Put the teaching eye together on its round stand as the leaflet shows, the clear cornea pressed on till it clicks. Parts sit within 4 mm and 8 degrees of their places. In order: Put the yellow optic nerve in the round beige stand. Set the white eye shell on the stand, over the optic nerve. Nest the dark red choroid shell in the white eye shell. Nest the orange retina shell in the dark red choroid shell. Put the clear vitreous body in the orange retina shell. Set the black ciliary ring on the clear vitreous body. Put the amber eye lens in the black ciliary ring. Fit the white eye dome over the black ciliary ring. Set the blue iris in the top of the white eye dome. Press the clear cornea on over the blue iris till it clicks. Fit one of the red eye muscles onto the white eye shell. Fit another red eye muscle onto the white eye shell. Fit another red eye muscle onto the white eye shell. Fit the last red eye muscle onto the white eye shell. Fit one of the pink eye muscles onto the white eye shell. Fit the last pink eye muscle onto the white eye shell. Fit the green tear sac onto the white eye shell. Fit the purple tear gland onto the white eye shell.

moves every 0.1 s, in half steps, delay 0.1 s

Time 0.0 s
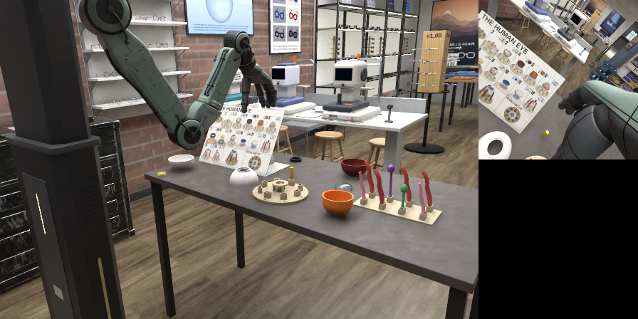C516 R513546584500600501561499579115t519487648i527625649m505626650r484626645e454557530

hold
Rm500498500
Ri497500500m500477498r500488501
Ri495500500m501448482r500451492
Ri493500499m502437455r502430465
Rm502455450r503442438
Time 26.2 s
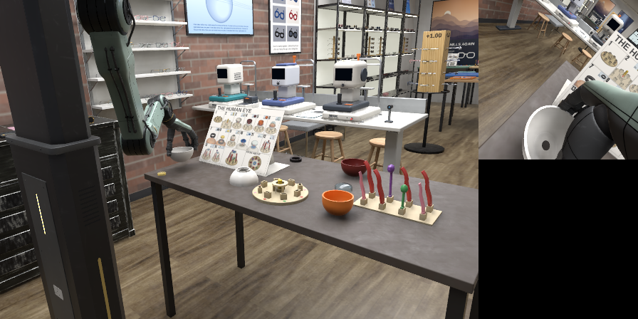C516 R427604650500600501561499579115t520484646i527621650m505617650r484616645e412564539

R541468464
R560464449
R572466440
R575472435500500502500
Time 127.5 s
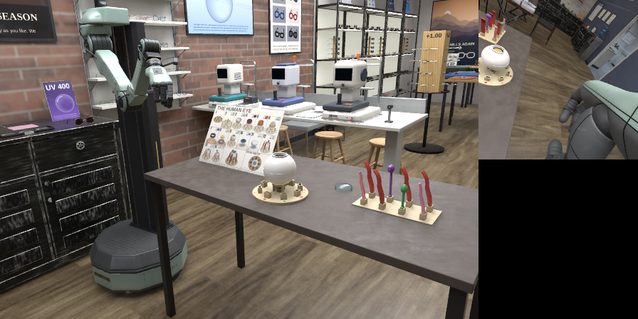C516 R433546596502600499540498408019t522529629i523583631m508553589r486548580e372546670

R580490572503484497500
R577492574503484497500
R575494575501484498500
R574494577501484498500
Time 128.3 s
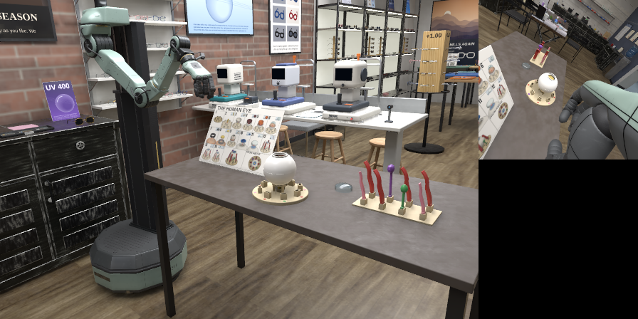C516 R466543631505600502561499421020t522529629i523583631m508553589r486548580e388544685

R559504587503488497500
R560506589503488497500
R558506589503488497500
R554510590503488497500
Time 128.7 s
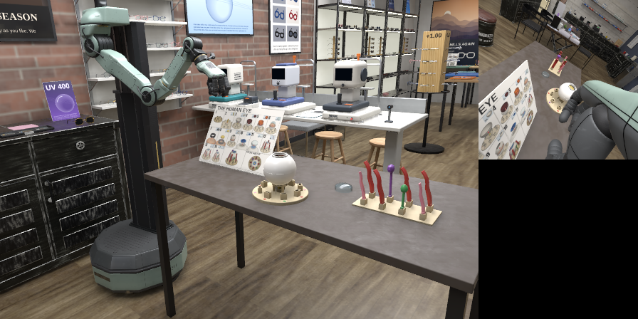C516 R479545651506600505568499427020t522529629i523583631m508553589r486548580e393544695

R552514592501488498500
R551518593501490498500
R549522593503490497500
R545528594501490498500
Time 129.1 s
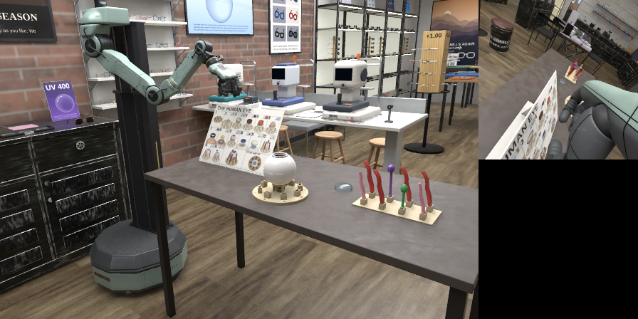C516 R491548672507599507574499432020t522529629i523583631m508553589r486548580e396544705

R540534593500492498500
R539538589500492500500
R537546586500494500500
R529560581500496500500
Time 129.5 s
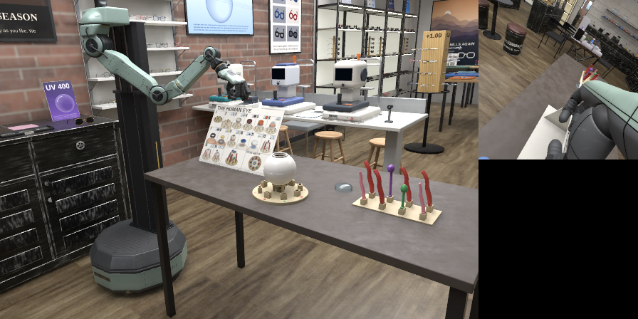C516 R500557692507600507577499437020t522529629i523583631m508553589r486548580e398546716

R524572575498496500500
R517582564497496503500
R513590555495498503500
R510598541495500503500
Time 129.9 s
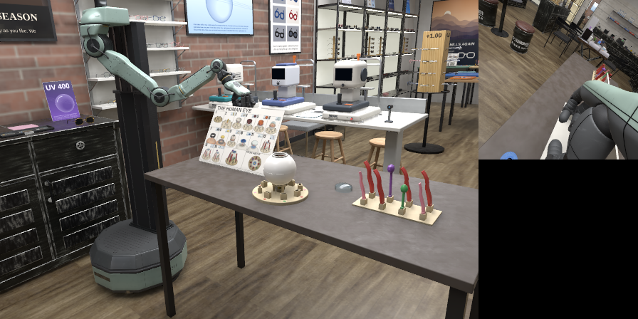C516 R504575707504600504579500439020t522529629i523583631m508553589r486548580e395550724

R507604529495500503500
R505606519496500501500
R501608514496500501500
R497606507496500501500
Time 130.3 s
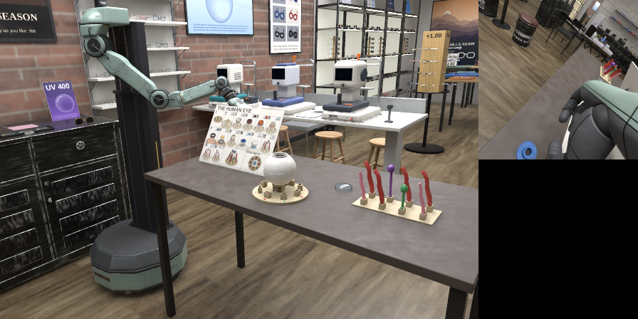C516 R505599712501600501579500439020t522529629i523583631m508553589r486548580e393553728

R498598500
R498580499498500500500
R498554499
R500524498
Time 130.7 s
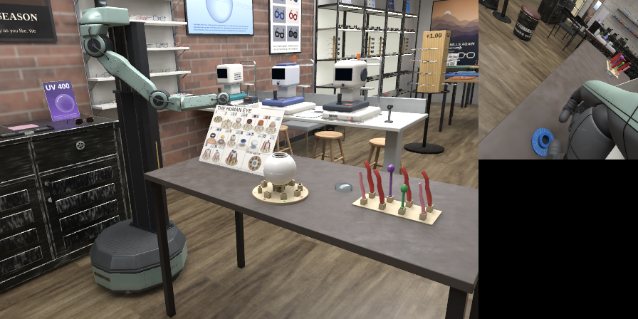C516 R505617712500600499579500439020t522529629i523583631m508553589r486548580e392553728

hold
hold
hold
R499512502
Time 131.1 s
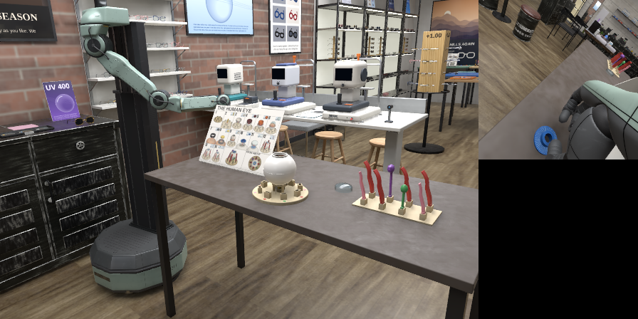C516 R505618712500600499579499439020t522529629i523583631m508553589r486548580e392553728

R499524502
R499532502
R500532500
R498520500
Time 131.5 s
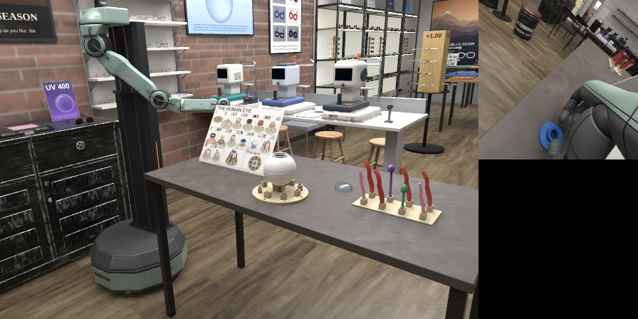C516 R504624713500600499579500439020t522529629i523583631m508553589r486548580e393552728

hold
R500500500
hold
hold
R500500500t500502500i500498500
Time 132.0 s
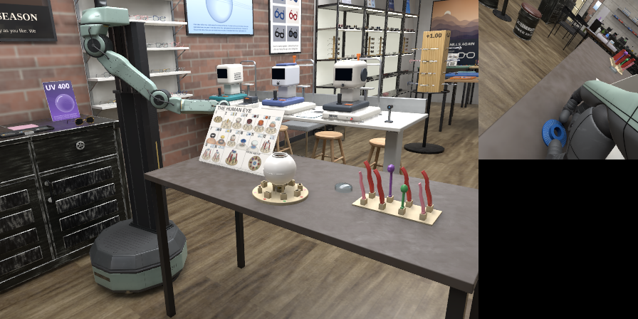C516 R504625713500600499579499439020t522529629i523583631m508553589r486548580e393552728

R498502500t500506500i500495500
Ri500495500
Ri501495500
Ri501495500
Ri501495500
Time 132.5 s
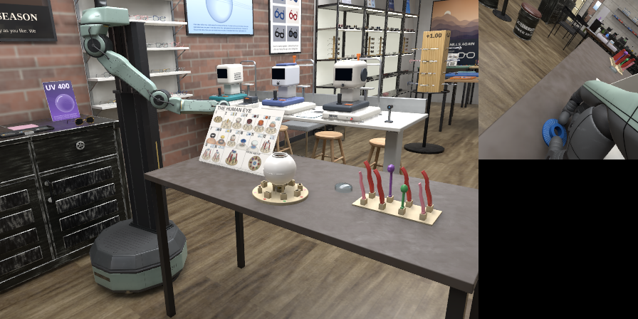C516 R504625713500600499579499439011t522535629i523578631m508553589r486548580e393553728

Rt500497499i500499499
Rt500500498i500498498m500500499r500500499
Rt500502498m500500496r500500496
Rt500504499i500496499
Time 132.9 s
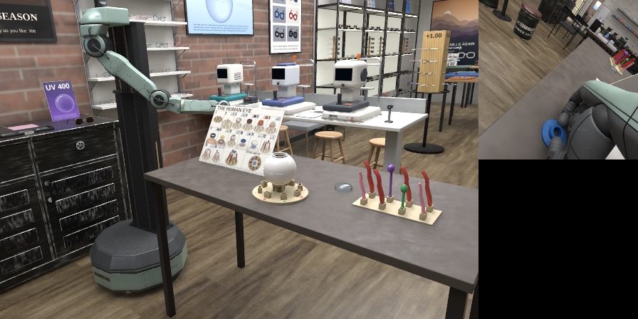C516 R504625713500600499579499439011t522534628i524575630m508553589r486548579e393553728

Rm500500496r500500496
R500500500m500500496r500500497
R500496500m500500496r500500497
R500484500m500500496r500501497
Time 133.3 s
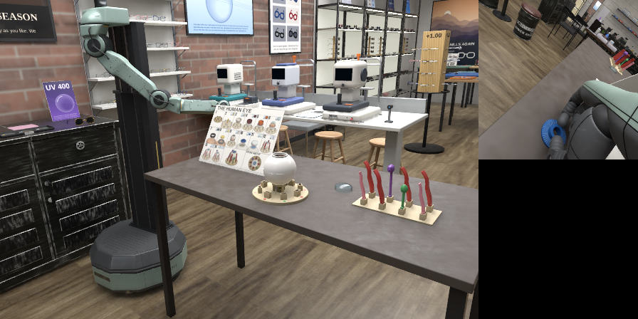C516 R504625713500600499579499439009t522536628i524574630m508553583r487548574e393553728

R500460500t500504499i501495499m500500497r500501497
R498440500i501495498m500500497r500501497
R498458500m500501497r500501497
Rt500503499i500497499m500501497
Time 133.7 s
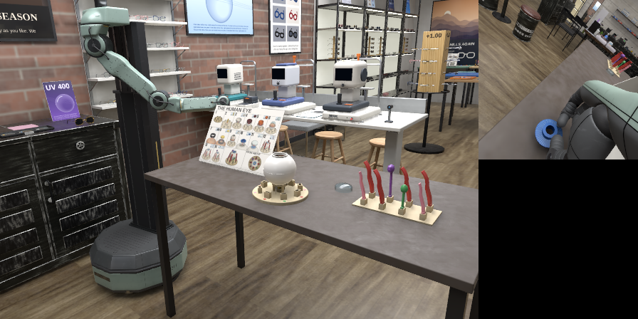C516 R504616713501600499579499439004t522539628i525570629m508553579r486550570e391554728

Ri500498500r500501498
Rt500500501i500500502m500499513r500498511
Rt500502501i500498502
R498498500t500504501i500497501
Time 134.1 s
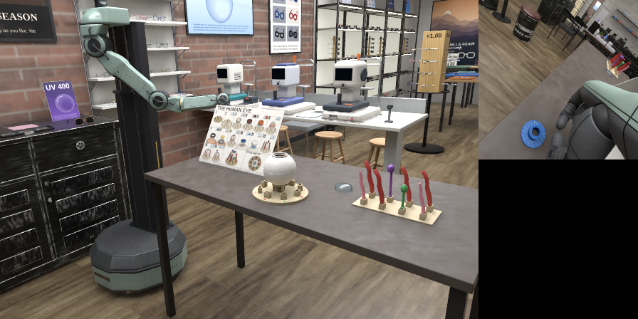C516 R504616713500600499579499439001t522541628i525568630m508552584r487548575e392554728

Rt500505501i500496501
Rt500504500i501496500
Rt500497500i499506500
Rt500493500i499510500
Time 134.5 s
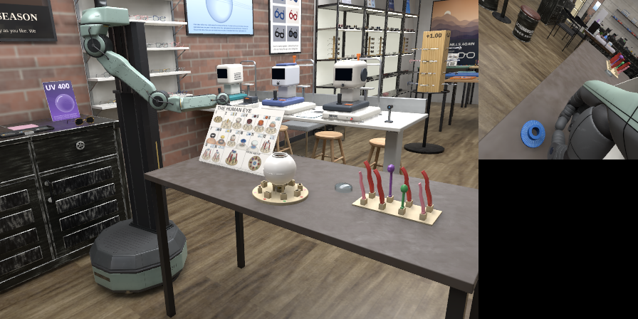C516 R504615713500600499579499439000t522545629i525564631m508553590r486548580e391554728

Rt500489500i498513500
Rt500489500i499511500
Rt500491501i499509499
Rt500495500
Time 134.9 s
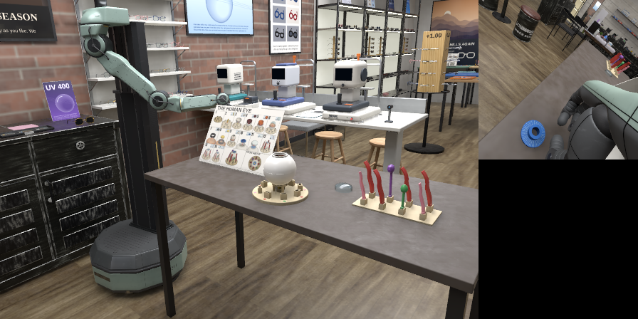C516 R504615713500600499579499439014t522533628i523579631m508553590r486548580e391554728

Ri499502500
hold
R504502507
R516508523
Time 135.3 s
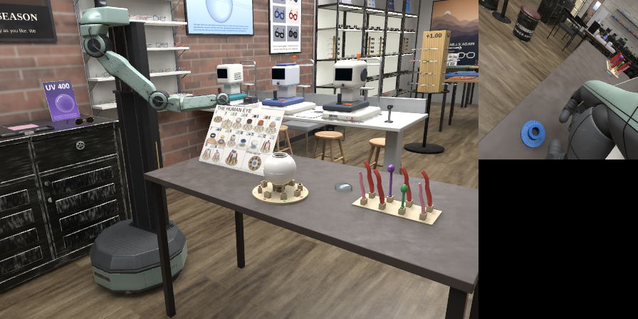C516 R504615713500600499579499439019t522530628i523583630m508553590r486548580e392554729

R522516532
R515524521
R506532509
R503536503
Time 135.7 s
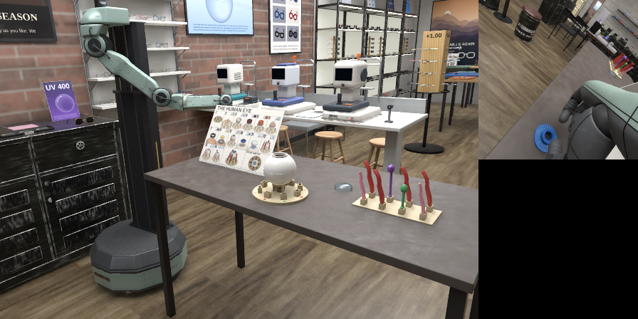C516 R508620718500600499579500439019t522530628i523583630m508553590r486548580e397549731

R500530500
R500514500
hold
R498500500
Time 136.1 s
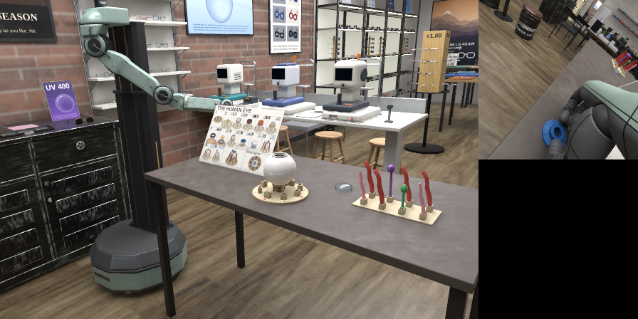C516 R508625718500600499579500439019t522530628i523583630m508553590r486548580e398547731

hold
Rt500502500i500497500
Rt500505500i501495500
R500502500i501495500
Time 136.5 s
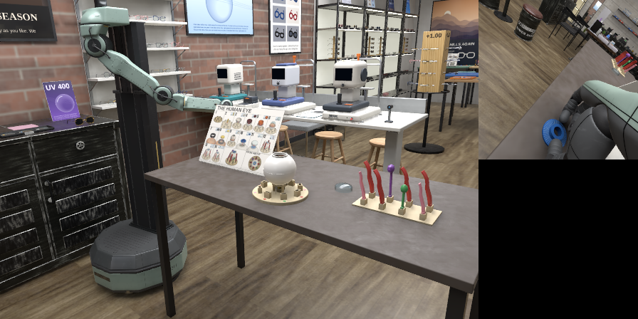C516 R508625718500600499579499439017t522531628i523581631m508553590r486548580e397548731

Ri501495500
Ri500495500
Rt500501500i500495500
Rt500502500i501495500
